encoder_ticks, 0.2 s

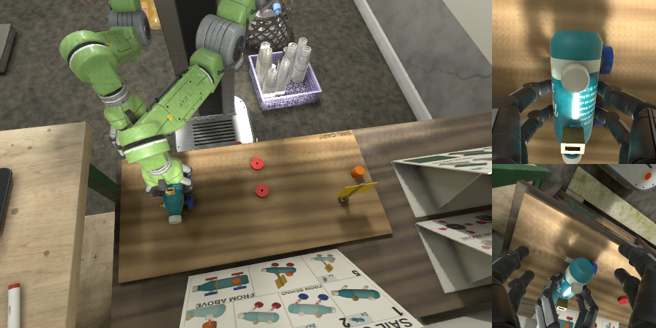R joints 5 -31 55 101 129 148 -2, 420 -193 125, 22 12 -97, -52 85 -1, 110, tips 18 -63 147, 18 63 147, -18 62 147, -18 -62 147. L joints -36 36 25 37 41 -120 -12, 540 -141 69, -1 -1 -100, -1 100 -1, 46, tips 19 31 146, 18 -31 146, -18 -31 146, -18 31 146. Torso joints 662. Base. Camera 798 -10 740, -39 12 -91, 18 98 5
2107,1695,2669,3202,3513,3730,2020,110,18,-63,147,18,63,147,-18,62,147,-18,-62,147,1638,2453,2329,2466,2520,686,1907,46,19,31,146,18,-31,146,-18,-31,146,-18,31,146,662,0,0,2048

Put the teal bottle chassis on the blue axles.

2107,1695,2669,3201,3513,3730,2019,110,18,-63,147,18,63,147,-18,63,147,-18,-63,147,1602,2580,2227,2366,2433,715,1922,31,19,10,140,18,1,135,-18,1,135,-18,-1,135,662,0,0,2048
